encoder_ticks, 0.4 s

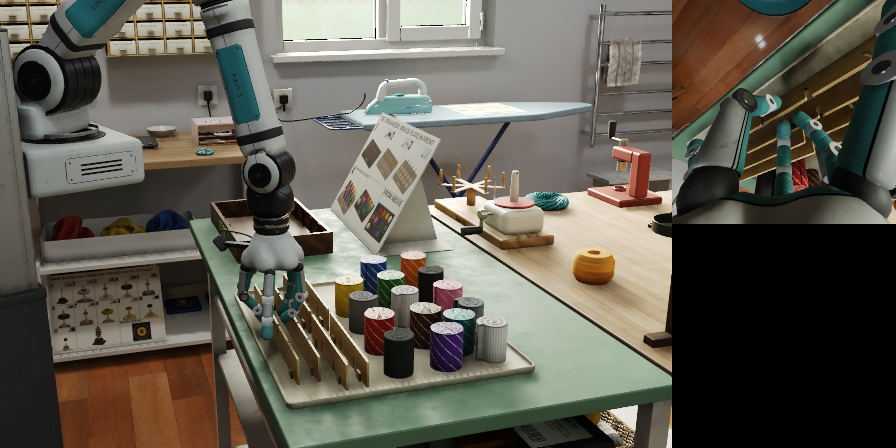R joints 56 41 124 0 15 -36, 284 -337 856, 0 0 -100, 94 -34 0, 22, tips 0 -19 146, 113 -36 129, 11 15 146, -11 15 146, -113 -36 129. Torso joints 780. Base. Camera -382 -1441 1396, 56 78 -28, 81 -59 -1
2689,2513,3461,2046,2215,1634,22,0,-19,146,113,-36,129,11,15,146,-11,15,146,-113,-36,129,780,0,0,2048

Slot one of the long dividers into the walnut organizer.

2689,2533,3452,2046,2203,1634,22,0,-19,146,113,-36,129,11,16,146,-11,16,146,-113,-36,129,780,0,0,2048
